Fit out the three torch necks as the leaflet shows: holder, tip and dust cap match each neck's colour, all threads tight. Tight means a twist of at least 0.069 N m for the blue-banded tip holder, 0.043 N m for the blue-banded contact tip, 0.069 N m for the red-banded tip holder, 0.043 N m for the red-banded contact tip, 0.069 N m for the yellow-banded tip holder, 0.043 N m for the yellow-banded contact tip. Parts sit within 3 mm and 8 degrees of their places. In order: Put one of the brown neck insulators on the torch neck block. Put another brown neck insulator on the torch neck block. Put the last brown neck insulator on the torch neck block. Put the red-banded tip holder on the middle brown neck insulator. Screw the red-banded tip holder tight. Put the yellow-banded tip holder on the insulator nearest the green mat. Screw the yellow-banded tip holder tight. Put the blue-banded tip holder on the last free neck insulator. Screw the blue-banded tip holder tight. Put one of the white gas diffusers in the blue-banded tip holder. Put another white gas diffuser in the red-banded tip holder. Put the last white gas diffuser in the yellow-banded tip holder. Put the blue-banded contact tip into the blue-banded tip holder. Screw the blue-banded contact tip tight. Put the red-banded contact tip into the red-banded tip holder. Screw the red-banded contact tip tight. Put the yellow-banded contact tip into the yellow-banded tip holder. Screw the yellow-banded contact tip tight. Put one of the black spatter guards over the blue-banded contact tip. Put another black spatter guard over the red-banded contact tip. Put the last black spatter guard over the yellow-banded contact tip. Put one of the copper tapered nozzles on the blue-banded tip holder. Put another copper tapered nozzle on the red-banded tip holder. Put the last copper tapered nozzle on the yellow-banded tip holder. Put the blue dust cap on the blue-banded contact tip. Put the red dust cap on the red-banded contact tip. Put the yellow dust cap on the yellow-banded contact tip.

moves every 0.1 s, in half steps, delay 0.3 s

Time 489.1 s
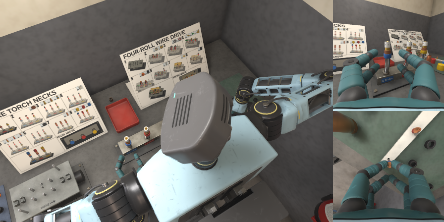C560 R578765394499600500535500594004t518492631i519512632m481506630r481495630e632666362 L458746334490478597599500511042t519529631i519470632m481471631r481529631e411705265

R499470498
R499454498
R497432497
R488414499500498500500e513492466
R461408502499488498500
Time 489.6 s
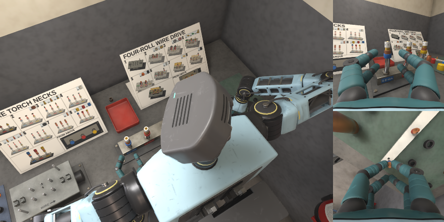C560 R578763394499600501535500594004t518492631i519512632m481506630r481495630e633665360 L458746334490478597599500511042t519529631i519470632m481471631r481529631e411705265

R434412503499476498500
R401428504499468498500
R382442506500464500500
R373454504500462500500
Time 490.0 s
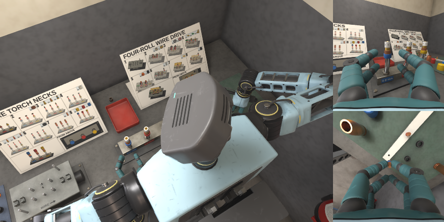C560 R575750395499600501532500595004t518492631i519512632m481506630r481495630e634664358 L458746334490478597599500511042t519529631i519470632m481471631r481529631e411705265

R372458502500462500500e424516610
R373458488498462501500e415512605
R375458474500462500500t500510496i500481491e409508597
R380456457501462502500e404504586
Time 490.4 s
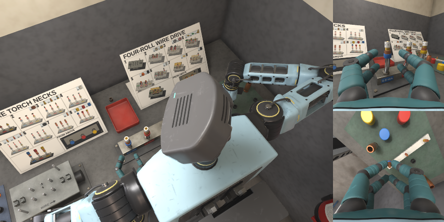C560 R554739396500600500511500599004t518492631i519512632m481506630r481495630e625668373 L458746334490478597599500511042t519529631i519470632m481471631r481529631e411705265

R384454446501462502500
R388452438501462502500
R389452435498464501500
R388454434498464501500
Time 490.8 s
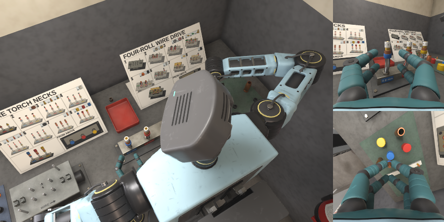C560 R536734392500600500492500600003t518492632i519512632m481506630r481495630e610669388 L458746334490478597599500511042t519529631i519470632m481471631r481529631e412705265

R386458434498464501500
R384468435500462500500
R380480437501462502500e356492524
R380490435499462503500e356494511
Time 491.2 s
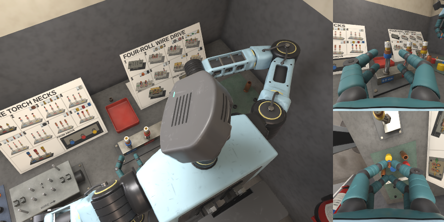C560 R518726382500600500472500596003t518492632i519512632m481506630r481495630e590668398 L458746334489478597599500511042t519529631i519470632m481471631r481529631e412705265

R380498435499462503500
R379500438499462503500
R378502440501462502500
R378500442501464502500
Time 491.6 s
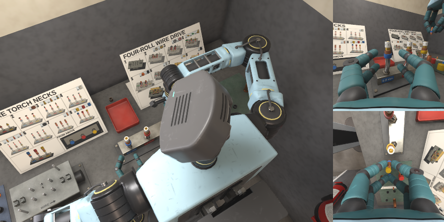C560 R496723371501600500450501587003t518492632i519512632m481506630r481495630e566667401 L458746334489478597599500511042t519529631i519470632m481471631r481529631e412705265

R381500443499464503500
R387502447500464504500
R398506451500464504500
R418516462500474504500
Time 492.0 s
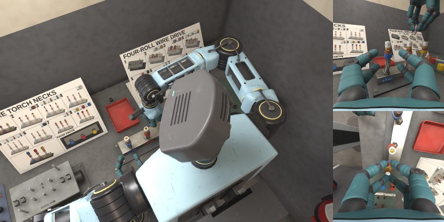C560 R479723363502600500435501576003t518492632i519512632m481506630r481495630e544667396 L458746334489478597599500511042t519529631i519470632m481471631r481529631e412705266

R440524472
R465528485
R484528494
hold
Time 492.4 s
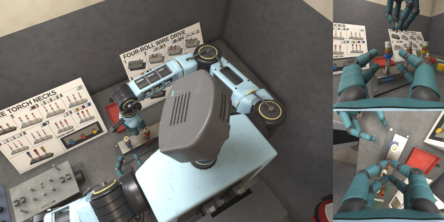C560 R461725354501600500422501563003t518492632i519511632m481506630r481495630e530668389 L458746334489478597599500511042t519529631i519470632m481471631r481529631e412705266

R501510502501500502500
hold
hold
hold
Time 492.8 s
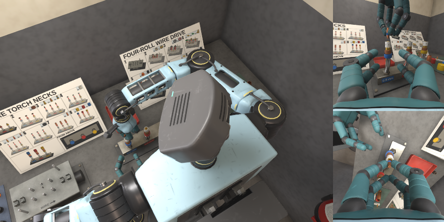C560 R459728354500600499422500562003t518492632i519511632m481506630r481495630e528670387 L458746334490478597599500511042t519529631i519470632m481471631r481529631e412705266

hold
hold
R504498500
R507498501
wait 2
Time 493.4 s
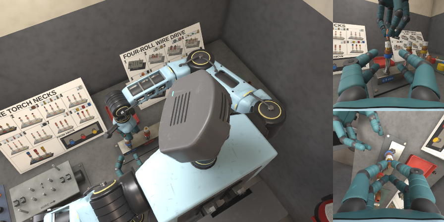C560 R459729354500600500422500562003t518492632i519511632m481506630r481495630e528670387 L458746334490478597599500511042t519529631i519470632m481471631r481529631e412705266

R504500498
hold
hold
hold
R502500499
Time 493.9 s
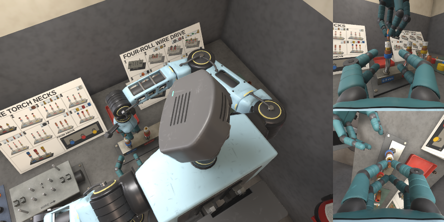C560 R459729354500600500422500562003t518492632i519511632m481506630r481495630e528670387 L458746334490478597599500511042t519529631i519470632m481471631r481529631e412705266

hold
R502502499
R502504499
hold
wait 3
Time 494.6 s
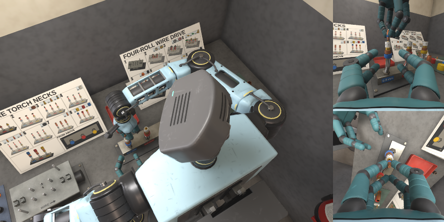C560 R459729354500600500422500562003t518492632i519511632m481506630r481495630e528670387 L458746334490478597599500511042t519529631i519470632m481471631r481529631e412705266

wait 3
R504500498
hold
R504502498
R504502498
R504502498
R504502498
R504502498
R502502499
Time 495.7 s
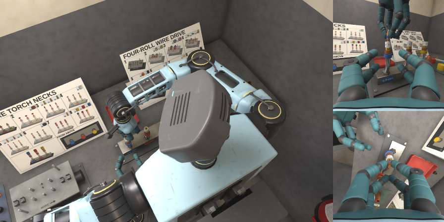C560 R459730354500600500422500562003t518492632i519512632m481506630r481495630e528670387 L458746334490478597599500511042t519529631i519470632m481471631r481529631e412705266

hold
R504498498
hold
hold
